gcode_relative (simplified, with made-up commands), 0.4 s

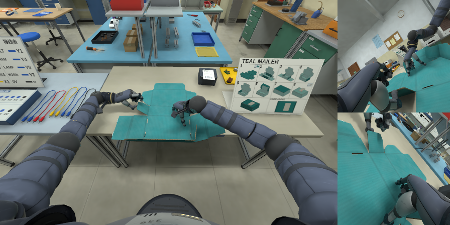R 571 -33 11, 1 0 -100, 86 52 1, 75, tips 15 -16 120, 14 106 124, 6 44 75, -10 40 66, -22 39 60. L 612 187 60, 5 -73 -69, -21 66 -72, 20, tips 17 -24 103, 16 -75 107, 6 -44 75, -10 -40 66, -21 -39 59. Base. Head 2 50. Camera 122 4 587, 64 3 -77, 4 -100 0

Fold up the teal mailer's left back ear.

T1 G91 G1 X0.0 Y0.0 Z0.0 A0.0 B0.0 C0.0 S77.3
T1 M100 (thumb) 0.7 -1.3 -0.8
T2 G91 G1 X2.3 Y18.0 Z7.5 A2.3 B-0.7 C0.1 S26.6
T2 M100 (thumb) -0.1 5.0 2.5
M100 (base) -0.1 0.0 0.0
